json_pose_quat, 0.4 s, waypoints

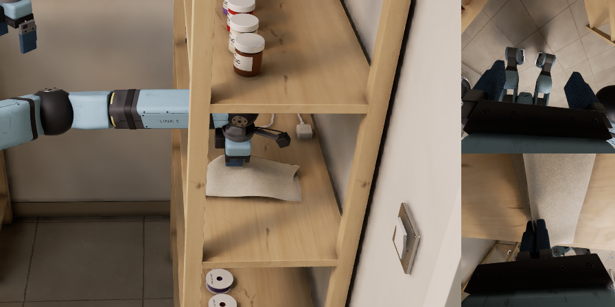R 720 -536 968, 19 19 -96, -69 -67 -27, 2. L 545 -5 1131, 0 0 -100, 0 -100 0, 94. Camera -374 -1369 2002, 64 49 -60, 64 -76 6
{"right": {"position": [0.720, -0.536, 0.968], "rotation": [0.124, -0.912, 0.387, -0.051], "gripper": 0.002}, "left": {"position": [0.545, -0.005, 1.131], "rotation": [0.000, -1.000, 0.000, 0.000], "gripper": 0.094}}

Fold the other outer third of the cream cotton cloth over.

{"right": {"position": [0.725, -0.530, 0.969], "rotation": [-0.013, -0.924, 0.383, 0.007], "gripper": 0.000}, "left": {"position": [0.546, -0.005, 1.131]}}
